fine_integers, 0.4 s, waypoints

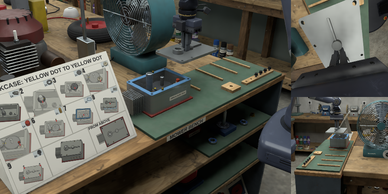R 558 -57 198, 0 0 -100, -97 22 0, 6. Base. Camera -48 1046 653, 52 -71 -48, -81 -59 0
55754,-5728,19792,19548,-24544,-47,580,0,0,0

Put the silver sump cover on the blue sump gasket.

59000,8471,18915,19580,-24534,-67,0,0,10,0
